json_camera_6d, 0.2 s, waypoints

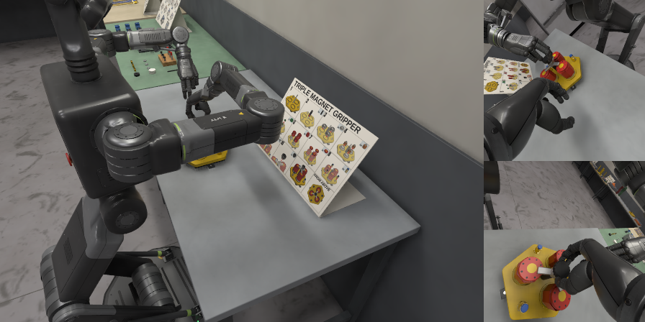R -157 -150 1154, 1 76 64, -92 -26 31, 31, tips 15 23 124, 24 69 125, 6 68 125, -10 40 61, -21 40 54. L -235 -288 1324, 0 76 65, -29 -62 73, 38, tips 15 -20 124, 24 -74 125, 6 -73 125, -10 -40 66, -22 -39 60. Base. Camera 1597, 0 -76 -65
{"right": {"position": [-0.157, -0.150, 1.154], "rotation": [-0.403, 0.591, -0.699, -0.915, -0.256, 0.312], "gripper": 0.031, "thumb": [0.015, 0.023, 0.124], "index": [0.024, 0.069, 0.125], "middle": [0.006, 0.068, 0.125], "ring": [-0.010, 0.040, 0.061], "little": [-0.021, 0.040, 0.054]}, "left": {"position": [-0.235, -0.288, 1.324], "rotation": [-0.956, 0.189, -0.223, -0.292, -0.619, 0.729], "gripper": 0.038, "thumb": [0.015, -0.020, 0.124], "index": [0.024, -0.074, 0.125], "middle": [0.006, -0.073, 0.125], "ring": [-0.010, -0.040, 0.066], "little": [-0.022, -0.039, 0.060]}, "base": [0.000, 0.000, 0.000]}

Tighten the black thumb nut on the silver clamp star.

{"right": {"position": [-0.155, -0.150, 1.155], "rotation": [-0.686, 0.469, -0.557, -0.728, -0.439, 0.527], "gripper": 0.016, "thumb": [0.020, 0.062, 0.108], "index": [0.021, 0.045, 0.117], "middle": [0.005, 0.046, 0.116], "ring": [-0.010, 0.041, 0.058], "little": [-0.021, 0.040, 0.053]}, "left": {"position": [-0.235, -0.288, 1.324], "rotation": [-0.956, 0.188, -0.224, -0.292, -0.619, 0.729], "gripper": 0.038, "thumb": [0.015, -0.020, 0.124], "index": [0.024, -0.074, 0.125], "middle": [0.006, -0.073, 0.126], "ring": [-0.010, -0.040, 0.065], "little": [-0.021, -0.039, 0.060]}, "base": [0.000, 0.000, -0.001]}
